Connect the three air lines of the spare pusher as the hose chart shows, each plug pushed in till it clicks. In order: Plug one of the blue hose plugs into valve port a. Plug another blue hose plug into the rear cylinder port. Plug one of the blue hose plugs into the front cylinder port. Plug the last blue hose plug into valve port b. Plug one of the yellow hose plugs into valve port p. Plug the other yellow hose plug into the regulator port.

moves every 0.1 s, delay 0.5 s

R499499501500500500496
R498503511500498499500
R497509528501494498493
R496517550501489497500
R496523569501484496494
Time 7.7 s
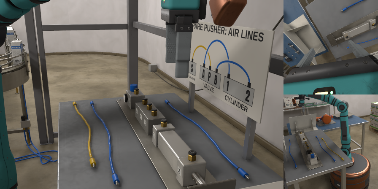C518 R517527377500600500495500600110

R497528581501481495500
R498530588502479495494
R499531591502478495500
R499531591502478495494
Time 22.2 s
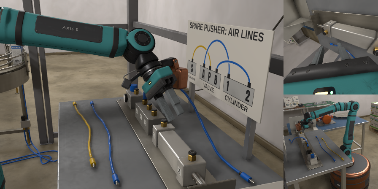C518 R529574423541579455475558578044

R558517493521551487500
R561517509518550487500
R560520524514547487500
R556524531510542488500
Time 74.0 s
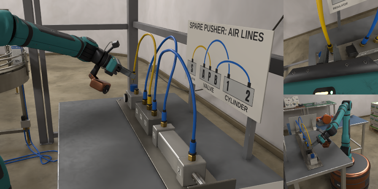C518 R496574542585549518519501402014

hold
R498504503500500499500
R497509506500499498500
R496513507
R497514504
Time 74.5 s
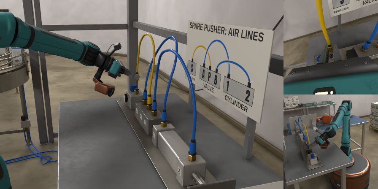C518 R498575542587547518520500402014

R498514501
R499515499
R499515499
R499515499
R499515499500500501500
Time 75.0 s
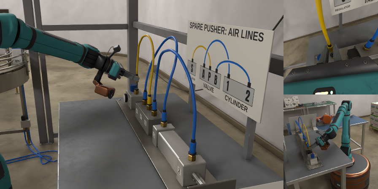C518 R497578544587545519521500402014

R501516500499500502500
R501513500
hold
hold
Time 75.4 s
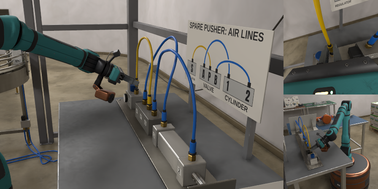C518 R497582544587545519521500402014

hold
R500502499500500501500
R499498499500500500500
R499497499
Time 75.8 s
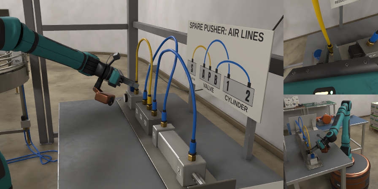C518 R497585544587545519521500402014

hold
hold
R499496499500501500517
hold
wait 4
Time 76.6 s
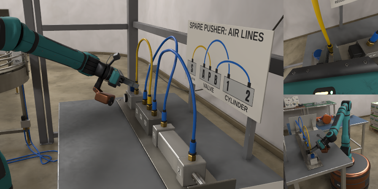C518 R497585544587545519521500402014

R487495496
R473489494500499499510
R456479490
R446469488500500500516
R442460487
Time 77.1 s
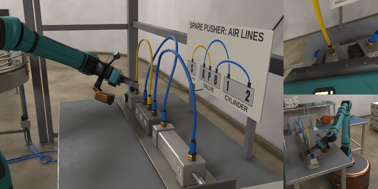C518 R497584544587545518520500402031

R444454487500500500512
R452455489
R463459491
R476472494
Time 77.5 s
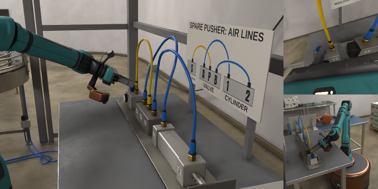C518 R487580542588545519521500402058

hold
hold
hold
hold
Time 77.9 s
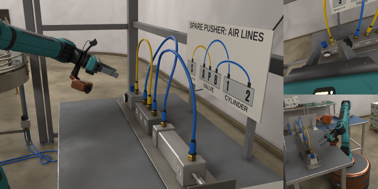C518 R472567539588545519521500402070

hold
hold
hold
hold
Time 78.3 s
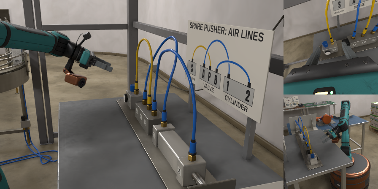C518 R469563538587545519521500402070

hold
hold
hold
R499498500
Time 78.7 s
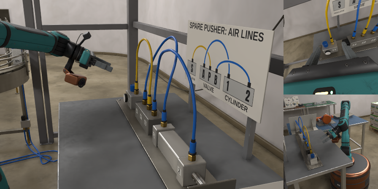C518 R469563538587545519521500402070

hold
hold
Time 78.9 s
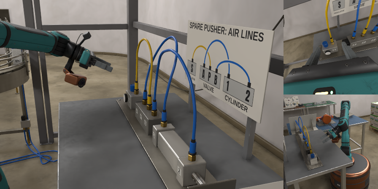C518 R469563538587545519521500402070

hold
hold
hold
R499499499
done
